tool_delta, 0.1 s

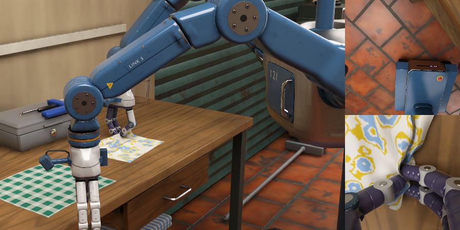R -151 551 1607, 0 100 0, -83 -1 55, 0, tips 0 -4 139, 12 7 143, -12 7 142. L -160 497 964, 0 100 0, -22 0 98, 126, tips 0 75 145, 12 -74 147, -12 -74 147. Camera 567, 0 29 96, 100 -1 0

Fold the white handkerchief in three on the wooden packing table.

R500498500t500505499i500494498m500494499 L501500500500500500500
